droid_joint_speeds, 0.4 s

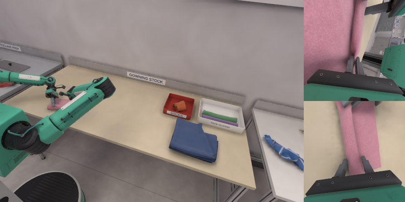R joints 112 29 -126 114 -94 37 -28, 556 -47 30, 24 36 -90, 87 33 36, 45. L joints 91 38 -109 89 -34 79 -26, 507 112 28, -63 -51 -59, -57 -21 80, 7. Torso joints 533. Base. Camera -225 -852 901, 76 18 -62, 28 -96 7

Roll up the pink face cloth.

[-0.05, 0.03, 0.01, 0.04, -0.27, -0.05, 0.17, 0.73, 0.00, 0.00, 0.00, 0.00, 0.00, 0.00, 0.00, 0.95, 0.002, 0.000, 0.000, 0.000]
